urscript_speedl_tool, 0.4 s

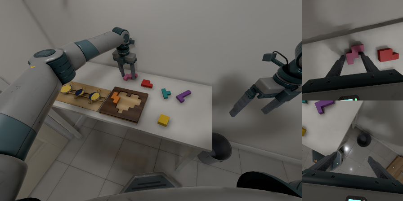R 395 418 268, 0 100 0, 100 0 10, 128. L -152 544 629, 0 100 0, 94 0 -35, 65. Camera 566, 0 79 61, 100 0 0

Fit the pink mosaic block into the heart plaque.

speedl(in_tool([0.000, 0.000, 0.000, 0.00, 0.00, 0.00]), a=5) # right
rq_move(0) # right
speedl(in_tool([0.001, 0.000, 0.000, 0.00, 0.00, 0.00]), a=5) # left
rq_move(184) # left
